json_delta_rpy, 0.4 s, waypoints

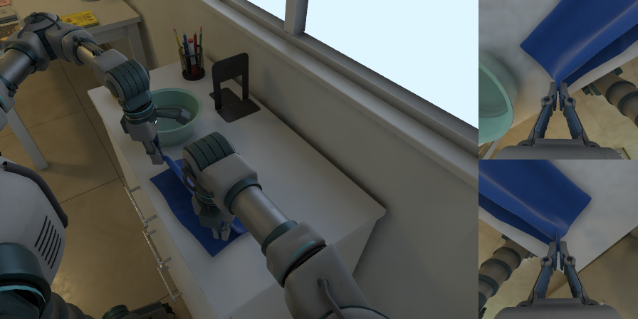R 378 -112 917, 6 4 -100, 62 -78 0, 3. L 375 157 915, 7 -5 -100, -67 -74 -1, 3. Camera 189 -444 1499, 41 57 -71, 80 -60 -2

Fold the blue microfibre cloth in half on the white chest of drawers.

{"right": {"position": {"x": -23.7, "y": 0.8, "z": -33.9}, "rotation": {"roll": 0.0, "pitch": 0.2, "yaw": 0.1}, "grip": 0.00}, "left": {"position": {"x": -23.3, "y": 0.4, "z": -34.7}, "rotation": {"roll": 0.0, "pitch": 0.2, "yaw": -0.1}, "grip": 0.00}}
